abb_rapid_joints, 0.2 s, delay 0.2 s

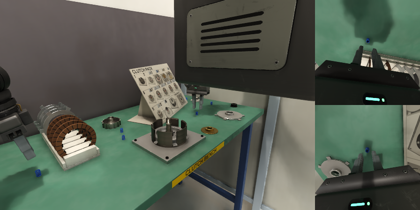R joints 89 45 -118 103 -62 -7 -139, 477 -345 47, 0 0 -100, 97 26 0, 26. L joints 95 55 -120 98 -55 8 46, 491 388 83, 0 -20 -98, 100 6 -1, 26. Torso joints 830. Base. Camera -60 368 328, 74 -60 -29, -64 -77 -4
T_ROB_R: MoveAbsJ [89.0,45.3,-118.3,102.9,-61.7,-7.0,-138.8], vmax, fine, tool0;
T_ROB_R: g_MoveTo 26.1;
T_ROB_L: MoveAbsJ [94.6,55.1,-120.4,98.0,-55.4,7.5,45.7], vmax, fine, tool0;
T_ROB_L: g_MoveTo 26.4;
Set_torso [829.7];
Set_base [0.0,0.0,0.0];

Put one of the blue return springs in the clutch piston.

T_ROB_R: MoveAbsJ [89.1,45.3,-118.3,103.0,-61.8,-7.0,-138.7], vmax, fine, tool0;
T_ROB_L: MoveAbsJ [90.0,53.6,-121.6,95.5,-50.6,5.4,44.6], vmax, fine, tool0;
